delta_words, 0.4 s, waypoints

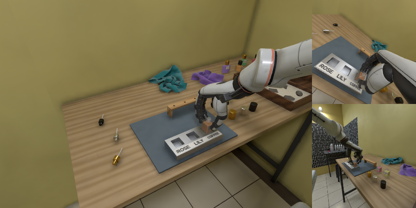R 179 443 504, -1 100 0, -47 0 88, 29, tips 21 42 176, 33 93 178, 9 93 178, -14 58 81, -31 59 73. Camera 513, -2 58 82, 100 3 0

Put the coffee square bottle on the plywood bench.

R up 12 near 1 tipaway 0 close 15t501510498i499495499m500495498r500502498l500501499
